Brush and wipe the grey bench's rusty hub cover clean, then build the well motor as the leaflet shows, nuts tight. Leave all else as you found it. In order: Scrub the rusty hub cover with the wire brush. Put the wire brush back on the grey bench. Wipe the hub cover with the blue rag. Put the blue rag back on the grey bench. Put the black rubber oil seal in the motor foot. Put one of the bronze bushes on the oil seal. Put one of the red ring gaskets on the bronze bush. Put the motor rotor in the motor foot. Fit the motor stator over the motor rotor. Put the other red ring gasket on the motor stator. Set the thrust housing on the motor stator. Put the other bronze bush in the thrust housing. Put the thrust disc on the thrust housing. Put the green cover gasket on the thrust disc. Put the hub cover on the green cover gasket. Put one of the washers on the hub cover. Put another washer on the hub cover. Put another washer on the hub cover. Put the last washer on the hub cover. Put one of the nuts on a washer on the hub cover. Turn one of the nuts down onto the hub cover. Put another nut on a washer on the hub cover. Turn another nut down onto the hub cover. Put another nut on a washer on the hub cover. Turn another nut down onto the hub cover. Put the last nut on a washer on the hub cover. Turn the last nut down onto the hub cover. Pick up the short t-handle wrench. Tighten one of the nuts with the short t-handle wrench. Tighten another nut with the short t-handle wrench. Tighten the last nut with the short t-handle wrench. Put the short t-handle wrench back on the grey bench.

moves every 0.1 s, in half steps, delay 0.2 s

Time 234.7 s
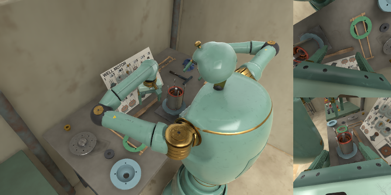C545 R569675477435544438431499572100e672641486 L504682422502600499402502482088e457648370

R491488491489498512500 L431540428499534502497e484534392
R495488494490498510500 L433540426497536500500
R498490493492498507500 L434540425497536500497
R498496496 L439540424499534502500
L446544421499534502497
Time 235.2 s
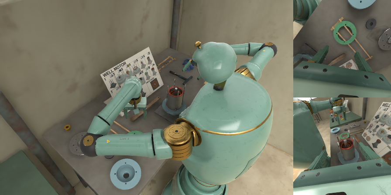C545 R567672475433532433429499571100e671643487 L486692404501600499401501513079e454658342

L456546418499534502500
L461548415499534502497
L462548416499534502500e544502389
L462548416500534500497e548480394
L466548418500532500500e548450404
